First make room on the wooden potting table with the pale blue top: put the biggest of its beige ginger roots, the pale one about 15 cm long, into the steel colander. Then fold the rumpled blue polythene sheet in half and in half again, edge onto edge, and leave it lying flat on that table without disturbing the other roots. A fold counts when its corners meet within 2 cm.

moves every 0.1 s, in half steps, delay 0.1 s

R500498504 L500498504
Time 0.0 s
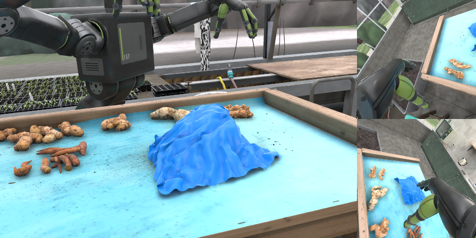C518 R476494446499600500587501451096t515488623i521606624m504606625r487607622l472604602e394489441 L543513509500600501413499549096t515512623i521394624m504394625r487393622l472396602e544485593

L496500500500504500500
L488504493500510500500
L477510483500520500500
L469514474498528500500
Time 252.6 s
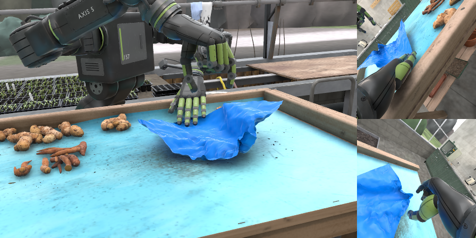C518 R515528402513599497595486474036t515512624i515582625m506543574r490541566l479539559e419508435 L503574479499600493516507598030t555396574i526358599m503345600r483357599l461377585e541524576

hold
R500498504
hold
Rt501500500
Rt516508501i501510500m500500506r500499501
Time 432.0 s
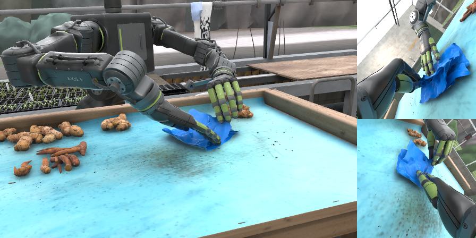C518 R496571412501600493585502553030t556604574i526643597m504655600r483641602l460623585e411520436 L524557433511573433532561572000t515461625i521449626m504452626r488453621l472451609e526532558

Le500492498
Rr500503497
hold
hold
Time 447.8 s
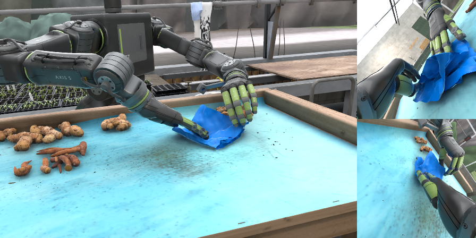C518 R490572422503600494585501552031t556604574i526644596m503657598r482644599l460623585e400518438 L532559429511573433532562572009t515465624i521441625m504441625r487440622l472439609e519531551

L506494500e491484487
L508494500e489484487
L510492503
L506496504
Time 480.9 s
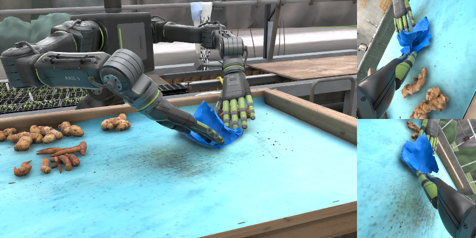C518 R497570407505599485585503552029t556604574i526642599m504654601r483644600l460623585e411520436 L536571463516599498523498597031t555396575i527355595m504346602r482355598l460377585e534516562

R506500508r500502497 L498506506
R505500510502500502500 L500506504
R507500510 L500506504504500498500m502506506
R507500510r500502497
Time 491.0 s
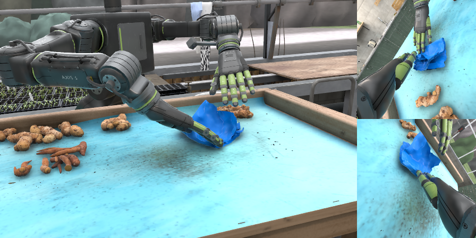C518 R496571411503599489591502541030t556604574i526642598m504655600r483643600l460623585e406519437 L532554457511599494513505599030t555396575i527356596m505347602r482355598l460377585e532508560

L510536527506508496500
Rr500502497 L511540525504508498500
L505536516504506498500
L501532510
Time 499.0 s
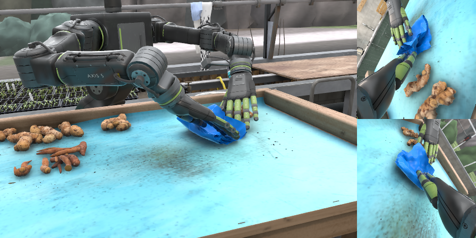C518 R507570416503599489585503552029t556604574i527642599m505654601r483642601l460623585e418521436 L539571462514599498530497595030t555396575i527356596m504347601r482355598l460377585e532518560

R496480502498502500500
R484472493498504500500 L500500504m502504505
R469472484500508500500r500502497
R457484479500510500500
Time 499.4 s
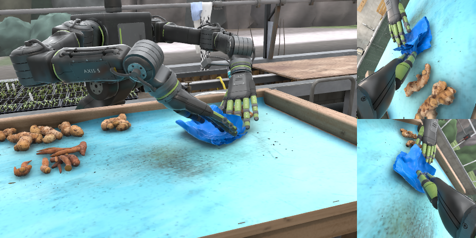C518 R505566415503599488586504551029t556604574i526642599m505654602r483642602l460623585e416519436 L539571462514599498530498595030t555396575i527356596m505346602r482355598l460377585e532518560

R455498479500510500500 Lm501504505
R465514486500508500500r500503497
R480526495500506500500
R492528502 Lm501504504
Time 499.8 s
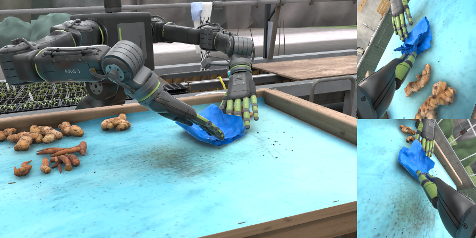C518 R497567411502599488589503545029t556604574i526641599m505654602r483642601l460623585e409518436 L539571462514599498530498595030t555396575i527356596m505347602r482355598l460377585e532518560

R498524502r499502497
R500512504r499502497 L500494506
R498506504498502502500 L500486508502498498500
Rr500502497 L500470508500496500500
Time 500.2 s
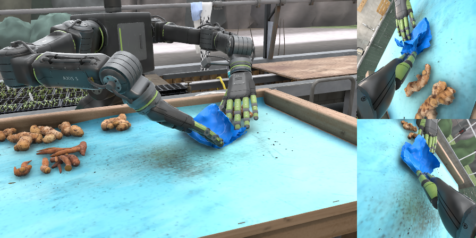C518 R496571411503599489590502544030t556604574i526643598m504655600r482643600l460623585e407520437 L539570462514599498530497595029t555396575i527356596m505349604r482355598l460377585e532518560

L500454508496494502500m500499499
L494448504494490504500m499497497e511468513
Rr500502497 L486448495492488506500m499497496
L479458485494488504500
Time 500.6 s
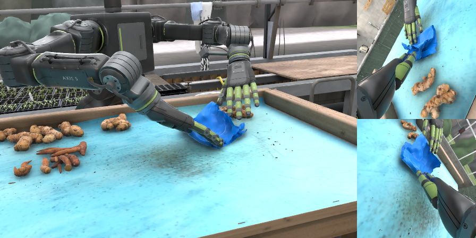C518 R497571411504599488590502543030t556604574i526643598m504655600r483642601l460623585e407520437 L538561463513599496524501597029t555396575i527356596m505348604r482355598l460377585e534513563

L473472476496488502500
Rr500503497 L473484476496490502500
L481490483496492502500
L490494491498496500500
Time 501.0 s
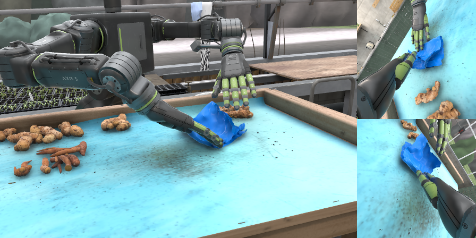C518 R496571411504599488590502543030t556604574i527643597m505655600r483643601l460623585e407520437 L533556458511599494516505599030t555396575i527356596m505347602r482355598l460377585e533509561

Rr500502497
Rr500502497
hold
Rr500502497
hold
L492496498498498500500
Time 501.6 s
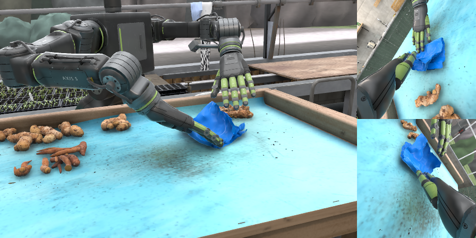C518 R496571411504599488590502543030t556604574i526643597m505655600r483643601l460623585e407520437 L533556457512599493515505599030t555396575i527356596m505347602r482355598l460377585e532509559

Rr499502497 L484494493496498502500
L471492484492496502500
L461490476490494501500
Rr500503497 L459500476490496501500
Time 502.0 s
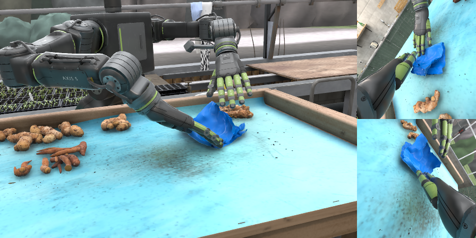C518 R496571411504599488590502543030t556604574i526643597m505655600r483642602l460623585e407520437 L528555453511599489512509599030t555396575i527356596m505347602r482355598l460377585e531509559

L469514482494496500500
L484524495
Rr500502497 L502524506502498500500
Rr500502497 L515522515504502500500
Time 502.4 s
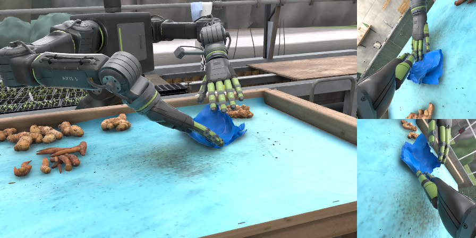C518 R496571411504599488590502543030t556604574i526643597m505655599r483644599l460623585e407520437 L523558450511598487510512599030t555396575i527356596m505347602r482355598l460377585e529510556

L523518519506504498500
Rr500502497 L525514521506504498500e506500506
L525512520506504500500
L525512518506506498500
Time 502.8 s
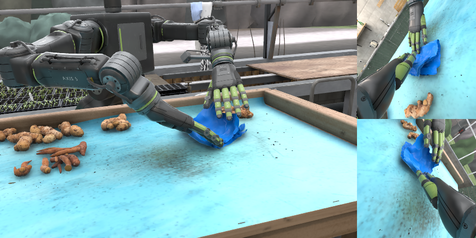C518 R496571411504599488590502543030t556604574i526643597m505655600r483643601l460623585e407520437 L528563454511599491512508599030t555396575i527356596m505347602r482355598l460377585e530512557

Rr500502497 L525516518508508498500
L525516518508508498500
L523516513508506498500
Rr499502497 L521518513508506498500
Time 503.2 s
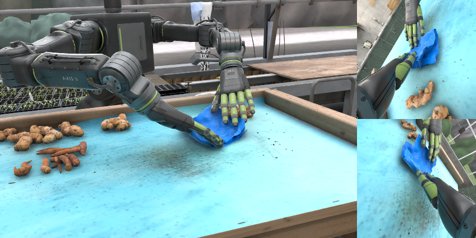C518 R496571411504599488590502543030t556604574i526643597m504655600r483642602l460623585e407520437 L534566457512599496518502598030t555396575i527356596m505347602r482355598l460377585e531514558

L519518511506508498500
L515516511506506498500
Rr500503497 L512512509504504498500
L508508508504502500500m499501502
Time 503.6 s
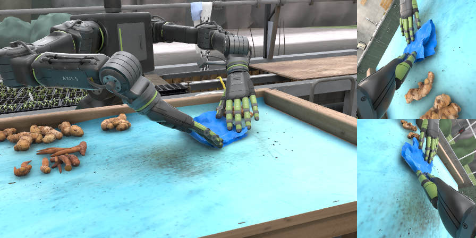C518 R496571411504599488590502543030t556604574i526643597m504655600r483641602l460623585e407520437 L537570459513599500522498597031t555396575i527356596m505345600r482355598l460377585e529516557

Li499501501
Rr500502497 Li499501502m498503504
Rr500502497 Li500502502m498504505
Li500502502
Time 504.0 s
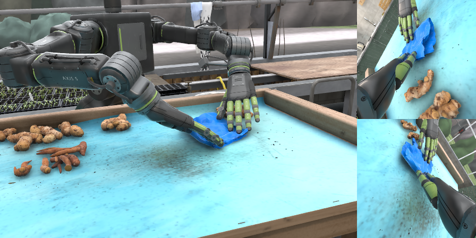C518 R496571411504599488590502543030t556604574i526643597m504655600r483643600l460623585e407520437 L538571459512599500523497597032t555396575i526355596m505344599r482355598l460377585e529517557

Rr500502497 L504502504502502498500i500502502m498504505
L508504502502504498500m498504505
L512504503502508498500m498505505
Rr500502497 L514506503502510498500m497505505
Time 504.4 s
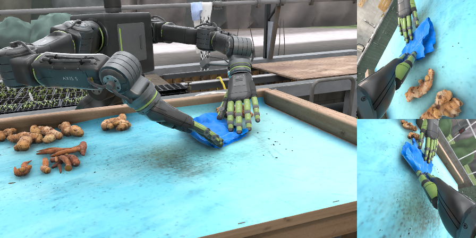C518 R496571411504599488590502543030t556604574i526643597m504655600r483642601l460623585e407520437 L539571459513599499526498596031t555396575i526356596m505345600r482355598l460377585e528517556

L512506505504510500500m497505505
L512506505504506500500i500502502m497505506
R498496502r499502497
R498484504 L504506506502500498500i501502503m498506507
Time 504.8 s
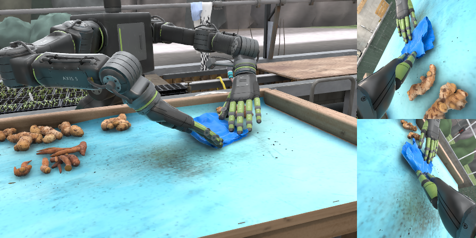C518 R496571411503599488590502543030t556604574i526643597m504655599r483642602l460623585e407520437 L541571458512599498533498594031t555396575i526356596m505345600r482355598l460377585e526518554

R496466508 L502506506504500498500
R495450514496498500500r500503497
R492446534490496495500 Lm497507507
R489452557482494493500
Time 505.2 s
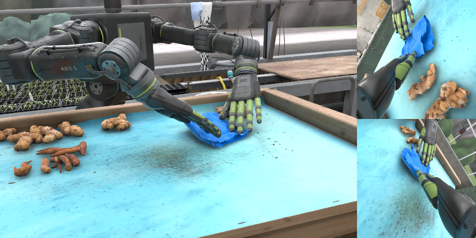C518 R496564412503599486590503544029t556604574i526642599m505654602r483642601l460623585e406518437 L541571458512599497534499594031t555396575i527357597m505345601r482355598l460377585e526519554

R490464576481492491500r500502497 L502504508i501501501m497507507
R493476580483490491500r500502497 Lm498507507
R498492576490492495500 Lm498507507
R502504568496494498500r500502497 Lm499507507
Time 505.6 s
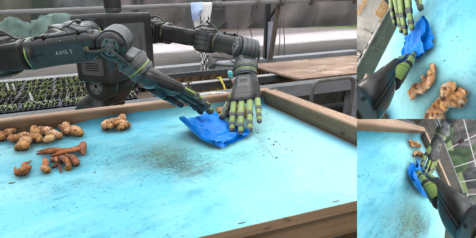C518 R493558427511596474587504549029t556604574i526641599m505654602r483643601l460623585e395514439 L541571458512599497534498594030t555396575i526357598m503346601r482355598l460377585e526519554

R503508552500496500500 Li501501500
R502506536 L500506506m499507508
R501502520r500502497
Lm500507508
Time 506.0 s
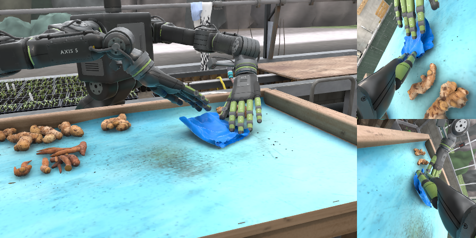C518 R494559437511596473586504550029t556604574i527641599m505654602r483642601l460623585e394514439 L541571458512599497534499594030t555396575i527357597m503346601r482355598l460377585e526519554

R500498502500498500500 Li501500500
Rr499503497
hold
R500500502
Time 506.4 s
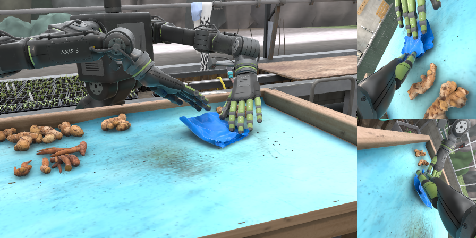C518 R494559437512596473586504551029t556604574i527641599m505654602r483642601l460623585e394514439 L541571458512599497534499594030t555396575i527357597m504346602r482355598l460377585e526519554

R502506504500502500500r500502497 Li500499500m500508508
R506514508500504500500r500502497
R508524508500506500500
R506530508500506500500r500502497
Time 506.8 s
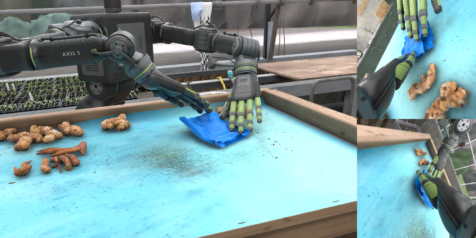C518 R494562438511596473587504550029t556604574i527641599m505654602r483643601l460623585e394515439 L541571458512599497534499594030t555396575i527356597m504347602r482355598l460377585e526519554

R502530506e498500500
R500528504500502500500e498498500 Li500500499
R500524502r500502497
R498522504498502500500
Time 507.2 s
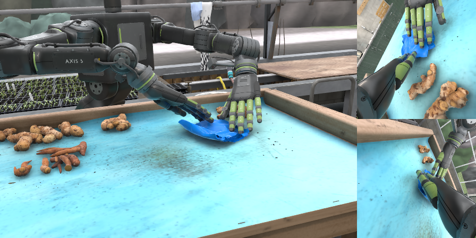C518 R495568439510596473588503547029t556604574i527642599m505654601r483642601l460623585e394515439 L541571458512599497534499594030t555396575i527357597m504347602r482355598l460377585e526519554

R498514504
R498508502r500503497 Li500500501m501508508
R498504504500504502500
R496504508500510502500
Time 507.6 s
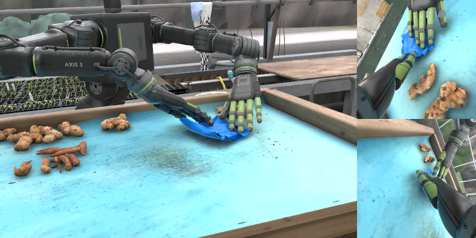C518 R495570439512596473589502546030t556604574i526643597m504655600r483643601l460623585e394516439 L541571458512599497533499594030t555396575i527356596m504346601r482355598l460377585e526519554

R493502512500516504500r500502497 Lm501508509
R491502515498520504500r499502497 Li500500499
R491502517498522504500
R491502517500522502500r500502497 Li500501500
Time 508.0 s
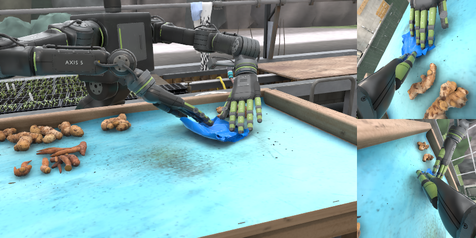C518 R493571441508596472594502535030t556604574i526643598m505655600r483643600l460623585e393515439 L541571459512599497533499594030t555396575i527356597m504346602r482355598l460377585e526519554

R491502515500522502500
R493500516498522504500 Li500500501
R493500516498522504500r500502497
R493500518500522502500
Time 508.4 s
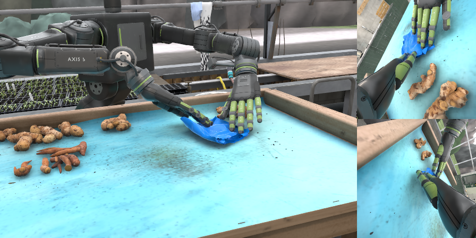C518 R492571445504596471598502520030t556604574i526643598m505655600r483642601l460623585e392515440 L541571458512599497533499594030t555396575i527356596m504346602r482355598l460377585e526519554

R495502518500522502500
R495502518500522502500r499502497
R495500518500524502500 Li500500499
R497500518500524504500 Lm501509508
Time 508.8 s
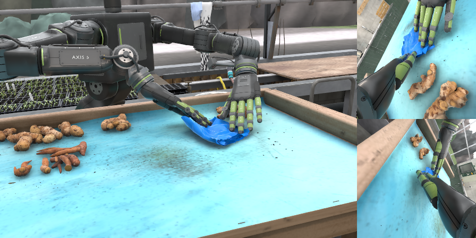C518 R491571448499596472600502505030t556604574i526642598m505656599r483641602l460623585e393516439 L541571458512599497533499594030t555396575i527356597m504346602r482355598l460377585e526519554

R499500518500522504500r500503497 Li500501500
R499500518500522502500 Li500500501
R499502518500522502500
R499500518500522502500r500502497 Lm501508509
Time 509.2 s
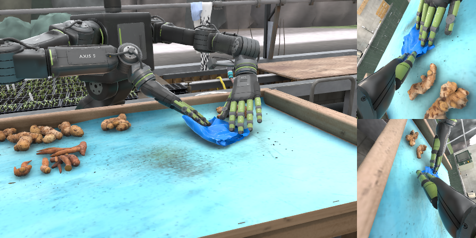C518 R490571452495596472599502489030t556604574i526642598m505656599r483643600l460623585e397518438 L541571458512599497533499594030t555396575i527356596m504347602r482355598l460377585e526519554

R499500516500520504500r500502497 Li500501500
R501500512500518504500
R500500508r500502497 Li500500499
R500500504500504502500 Li500501499
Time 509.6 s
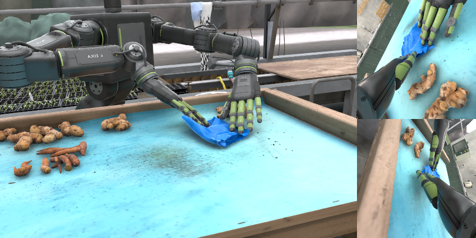C518 R490571455491596473597503476030t556604574i527642598m505655600r483643600l460623585e402520438 L541571458512599497533499594029t555396575i527358599m504347602r482355598l460377585e526519554

Li500500499
Rr500502497 Li500500498
Li500500497
hold
R498502500504502500500r499502497 Li500497493
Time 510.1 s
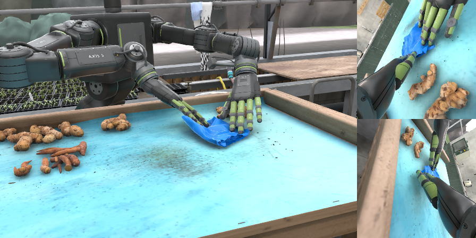C518 R490571455491596473597503476030t556604574i526642598m505655600r483642602l460623585e403521437 L541571458512599497533499594029t555396575i527358599m504347602r482355598l460377585e526519554

R498502500512502499500 Li500496495
R498500502522500497500 Li500498500m501508508
R498500502528500494500 Li500499501
R498500502533502492500 Li500502504
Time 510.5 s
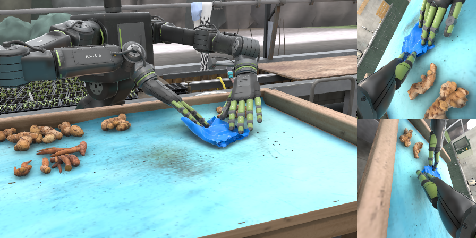C518 R490571455493598481597503476030t556604574i526642598m505655600r483641602l460623585e400519438 L541571458512599497533499594031t555396575i527354593m504347602r482355598l460377585e526519554

R498500504535502490500
R496500506535500486500
R492502506531500484500
R492502504525500487500
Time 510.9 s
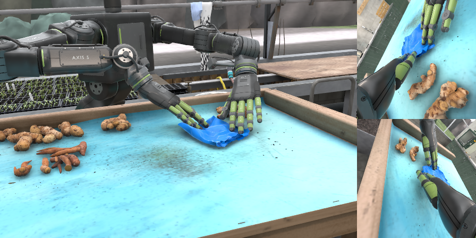C518 R490571456501600505597500476029t556604574i527641599m504655600r482642601l460623585e392516440 L541571458512599497533499594030t555396575i527356597m504347602r482355598l460377585e526519554

R494502504519500491500r500503497
R496502504512500495500
Rr500502497
Rr500502497
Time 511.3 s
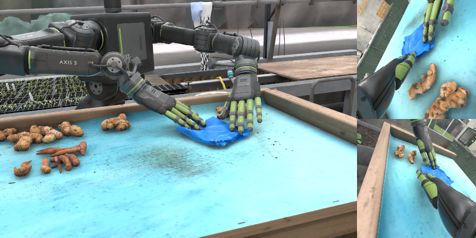C518 R489571457509598519597496475029t556604574i527641599m505655600r482644599l460623585e386513442 L541571458512599497533499594030t555396575i527356597m504347602r482355598l460377585e526519554

hold
hold
R500492502
R500480502
R498464498498496502500
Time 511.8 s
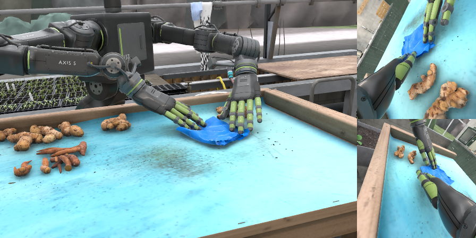C518 R489571457509598520597496475029t556604574i527641599m505655600r482644599l460623585e386513442 L541571458512599497533499594030t555396575i527356597m504347602r482355598l460377585e526519554

R497452490494492502500r500502497
R491456477488486503500
R488468465482478505500
R486478461480474505500r500502497
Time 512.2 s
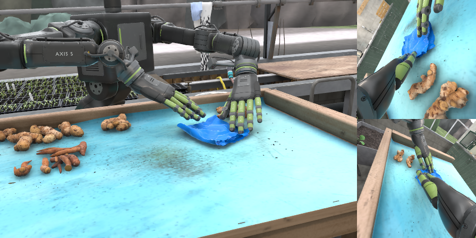C518 R488563454506599516598497481029t556604574i527641599m505654602r483643600l460623585e385512442 L541571458512599497533499594030t555396575i527356597m504347602r482355598l460377585e526519554

R486482459480474505500
R486486459480474507500
R486488459480472507500r500502497
R486488459482472505500 Lm500507508
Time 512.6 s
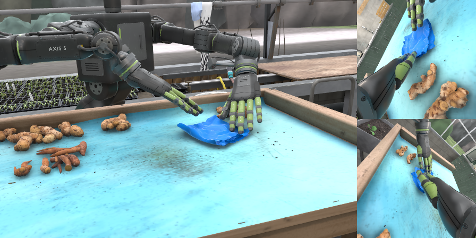C518 R485559445501600501600499501029t556604574i527641599m505654602r483642601l460623585e385511442 L541571458512599497533499594030t555396575i527356597m504347602r482355598l460377585e526519554

R488490459484470503500
R492492459488468503500r500503497
R496496460492468502500 Lm500508508
R498500460496468502500
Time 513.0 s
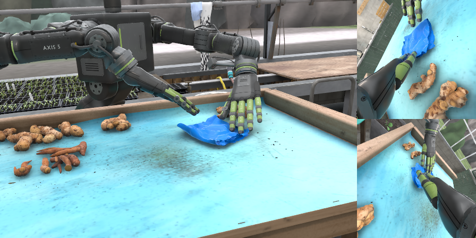C518 R483558435500599490597502524029t556604574i527641599m505654602r483642601l460623585e386511442 L541571459512599497533499594030t555396575i527356597m504346602r482355598l460377585e526519554

R500502460498466502500r499502497
R500502462498466502500r499502497
R500500464498468500500e531506488
R502500470500474500500r500502497e529502490
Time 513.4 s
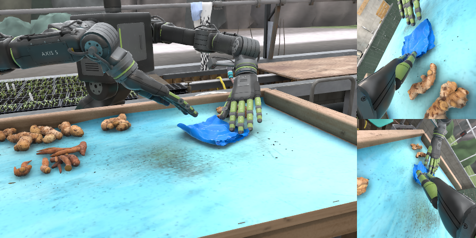C518 R483558426502599488588504547029t556604574i527641599m505654602r483643600l460623585e391514440 L541571458512599497533499594030t555396575i527356597m504347602r482355598l460377585e526519554

R501500480500480500500e522504493
R500500492
Rr500502497
hold
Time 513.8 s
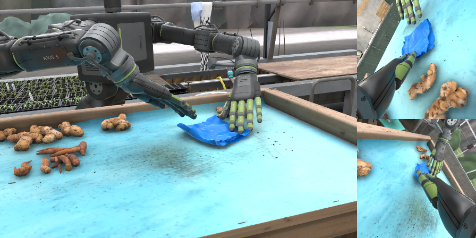C518 R484559421504599489580503560029t556604574i527641599m505654602r483642601l460623585e395514439 L541571458512599497533499594030t555396575i527356597m504347602r482355598l460377585e526519554

Lm501508507
Rr500502497
R498500504498504500500
R496502508498510498500
R491508512496520498500r500503497
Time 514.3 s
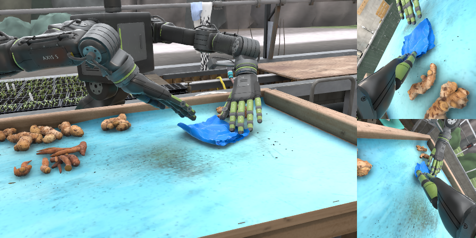C518 R484559421504599488582504558029t556604574i527641599m505654602r483641602l460623585e395514439 L541571458512599497533499594030t555396575i527356597m504347601r482355598l460377585e526519554

R489514515496528498500 Lm501507509
R489516513496526498500
R491514512498518498500r499502497
R492516506500512500500r499502497 Lm500508508
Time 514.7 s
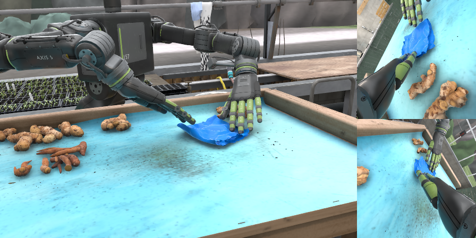C518 R481562423503599485591504542029t556604574i527641599m505654602r483644599l460623585e388512441 L541571459512599497533499594030t555396575i527356597m505346602r482355598l460377585e526519554

R492516502500508500500
R490514499r500502497
R490512499500504500500
R490512497
